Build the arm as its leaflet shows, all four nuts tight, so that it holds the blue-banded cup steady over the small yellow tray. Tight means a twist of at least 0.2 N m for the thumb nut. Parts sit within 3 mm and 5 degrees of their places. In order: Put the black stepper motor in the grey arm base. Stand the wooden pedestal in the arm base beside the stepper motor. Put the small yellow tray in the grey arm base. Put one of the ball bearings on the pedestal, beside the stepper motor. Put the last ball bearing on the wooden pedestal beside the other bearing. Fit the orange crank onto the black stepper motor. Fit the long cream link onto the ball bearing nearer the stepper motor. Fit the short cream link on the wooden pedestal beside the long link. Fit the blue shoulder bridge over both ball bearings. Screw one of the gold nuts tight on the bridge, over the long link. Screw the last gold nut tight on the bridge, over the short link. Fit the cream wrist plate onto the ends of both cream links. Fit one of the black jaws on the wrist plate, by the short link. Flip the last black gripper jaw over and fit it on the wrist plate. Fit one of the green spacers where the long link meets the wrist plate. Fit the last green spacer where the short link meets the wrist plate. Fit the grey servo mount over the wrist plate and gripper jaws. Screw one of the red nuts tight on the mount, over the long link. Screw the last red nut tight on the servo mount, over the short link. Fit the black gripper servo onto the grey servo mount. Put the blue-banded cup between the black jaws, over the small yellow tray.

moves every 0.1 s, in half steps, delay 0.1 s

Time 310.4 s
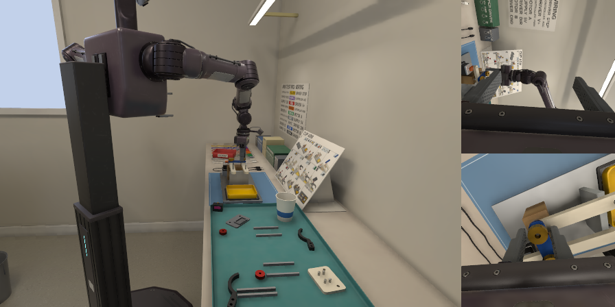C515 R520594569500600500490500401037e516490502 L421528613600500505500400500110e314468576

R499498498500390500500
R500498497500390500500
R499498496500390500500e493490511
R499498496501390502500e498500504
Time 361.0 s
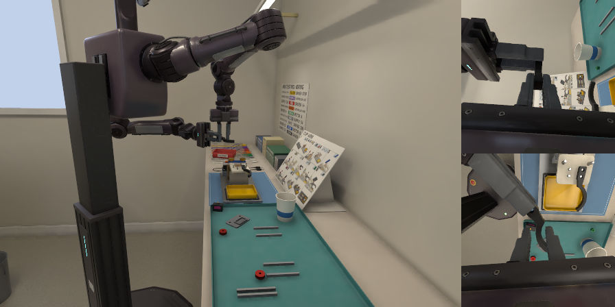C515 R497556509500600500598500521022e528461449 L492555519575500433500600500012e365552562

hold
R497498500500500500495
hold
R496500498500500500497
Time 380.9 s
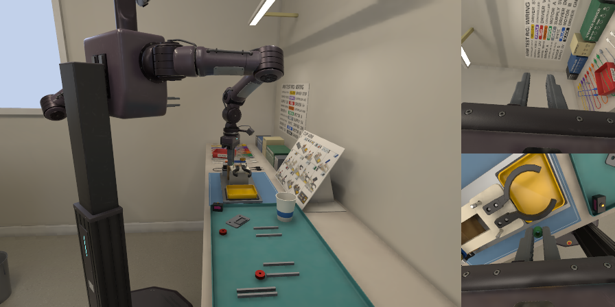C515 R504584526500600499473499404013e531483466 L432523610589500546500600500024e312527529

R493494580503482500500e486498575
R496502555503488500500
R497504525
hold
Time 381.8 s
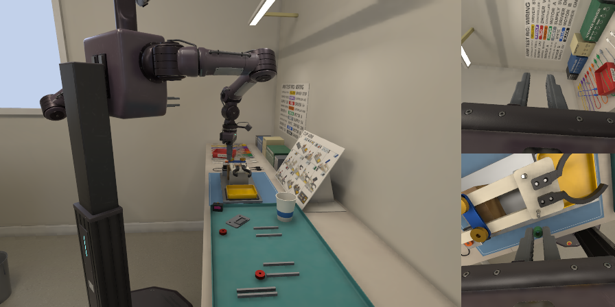C515 R503584539500600500482500402013e529483478 L432523610589500546500600500024e312527529

R501500494
hold
hold
hold
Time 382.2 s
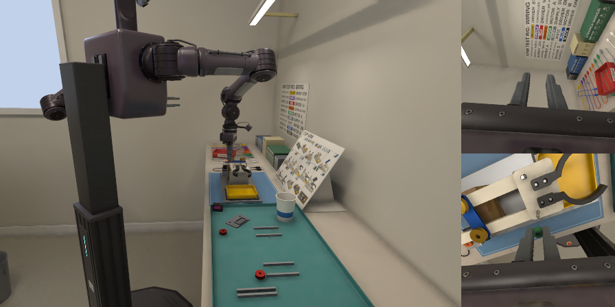C515 R503584539500600500482500402013e529483477 L432523610589500546500600500024e312527529

hold
R511506494
R521512491
R521514491
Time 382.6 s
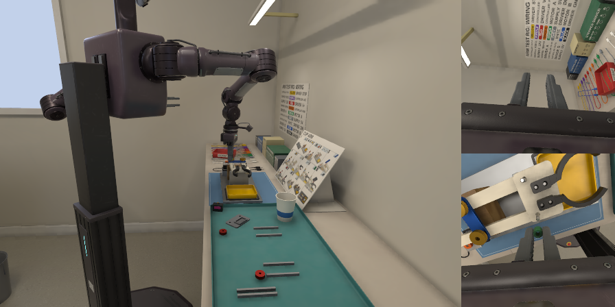C515 R504585538500600500482500402013e529483477 L431523610589500546500600500024e312527529

R513514494
R505512496
R500508500
R499504498
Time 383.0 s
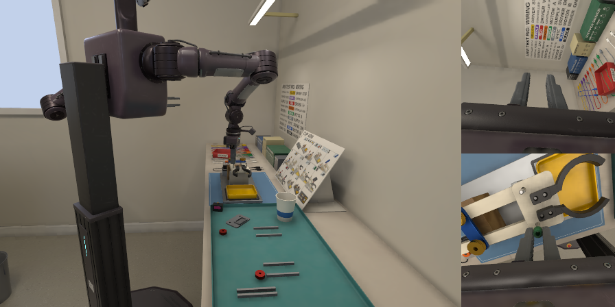C515 R507588538500600500482500402013e529485476 L432523610589500546500600500024e312527529

hold
hold
R500514497
R500526497
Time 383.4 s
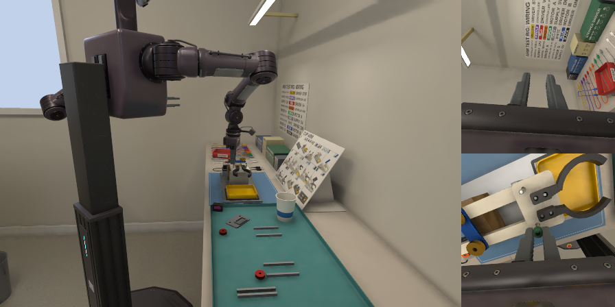C515 R507589538500600500482500402013e529485476 L432523610589500546500600500024e312527529

R499524498
R499514498
hold
hold
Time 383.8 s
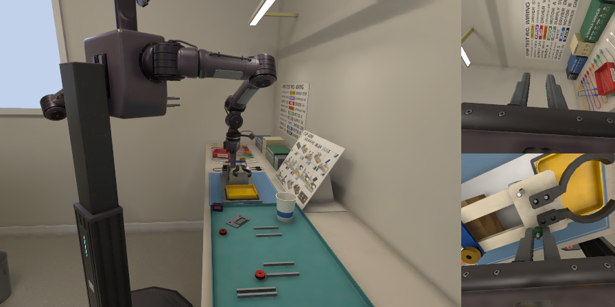C515 R507594538500600500482500402013e529488477 L432523610589500546500600500024e312527529

R500500497
hold
R499500498500500500513
hold
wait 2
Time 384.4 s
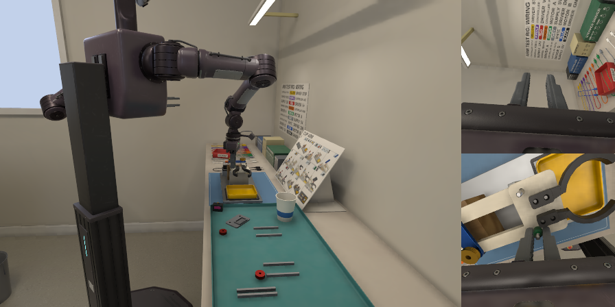C515 R507594538500600500482500402013e529488477 L432523610589500546500600500024e312527529

hold
hold
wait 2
R500472497
R503448495500502500500
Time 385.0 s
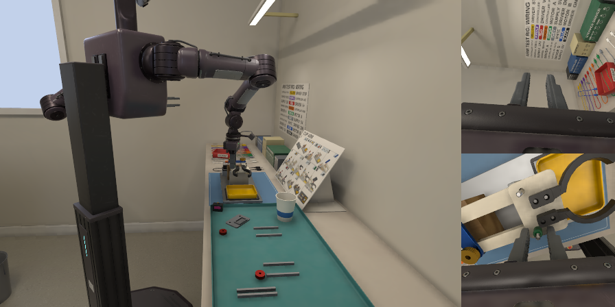C515 R507594538500600500482500402026e529488477 L432523610589500546500600500024e312527529

R516442479500516500500
R534452460500532500500
R550474444500544500500e511486437 Le499502506
R558496435500552500500e506492434
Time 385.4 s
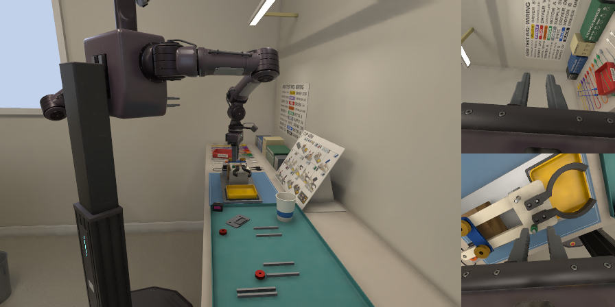C515 R511583534500600500470500405026e531483469 L431523610589500546500600500024e312527529

R561508433500556500500e502504432
R563510434500556500500
R561510435500556500500
R560512434500556500500
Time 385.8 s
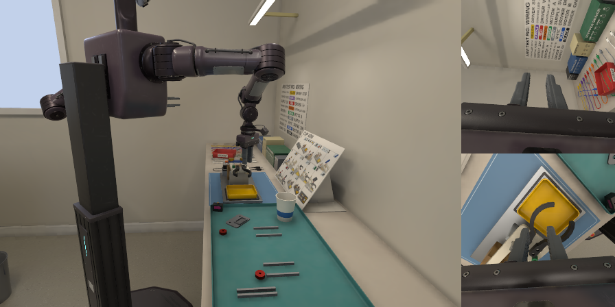C515 R526584518500600500430500428026e531484449 L432523610589500546500600500024e311527529

R560514434499556498500
R560516434499554498500
R561518435500554500500
R560520434500556500500
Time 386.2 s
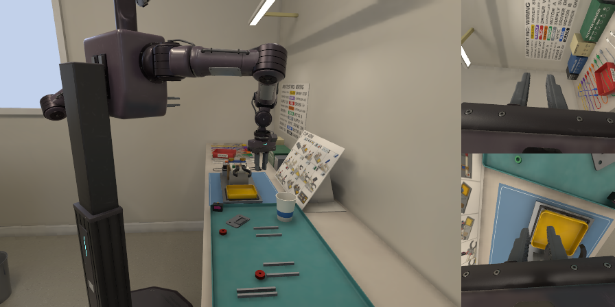C515 R539587504500600500407500463026e529486437 L432523610589500546500600500024e311527529

R558522435500556500500e490504469
R558528438500554500500e492502478
R550550447499546498500
R537572457500536497500
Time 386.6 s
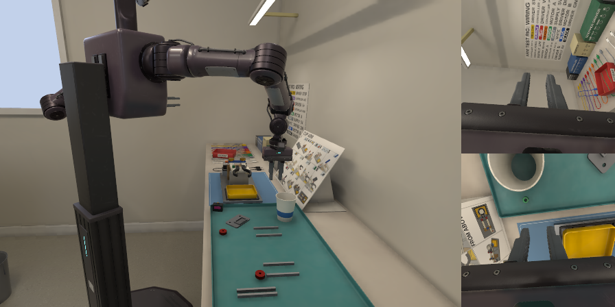C515 R551592492500600500400500500026e527486432 L432523610589500546500600500024e311526529

R520584476502520499500
R505584493
R497560500
R496532501
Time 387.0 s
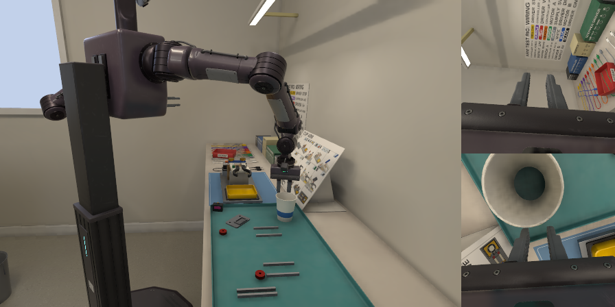C515 R557612486500600500401500517026e528494437 L432523610589500546500600500024e311527529

R497510500
hold
hold
hold
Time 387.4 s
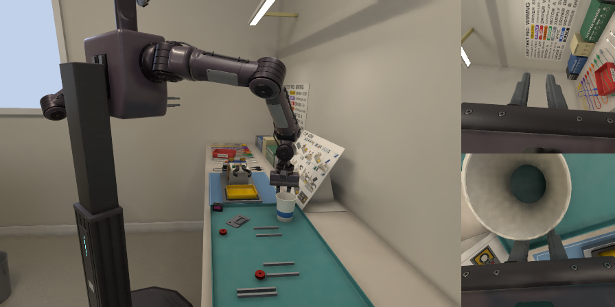C515 R557615486500600500401500517026e528495438 L432523610589500546500600500024e311527529

hold
hold
R497498503
hold
R496496501
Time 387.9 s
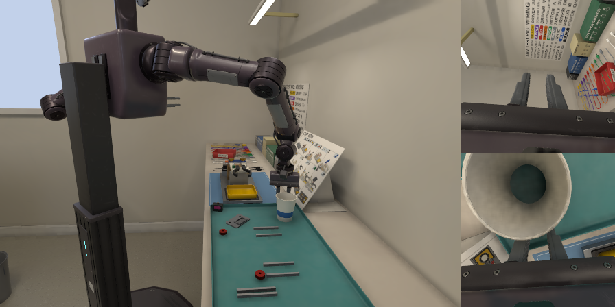C515 R557615486500600500401500517026e528495438 L432523610589500546500600500024e311527529

hold
hold
hold
R499480498
